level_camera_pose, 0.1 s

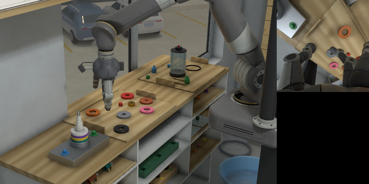R -114 708 1567, -1 100 1, -18 -1 98, 46, tips 0 -36 176, 30 124 157, 0 34 178, -30 125 157. Base. Camera 812, 0 39 92, 100 -1 0
R472677642499600501482499598046t500500500i500500500m500500500r500500500 B500500500

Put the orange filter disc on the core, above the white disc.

R473678650500600501496499600046i500499500r500499500
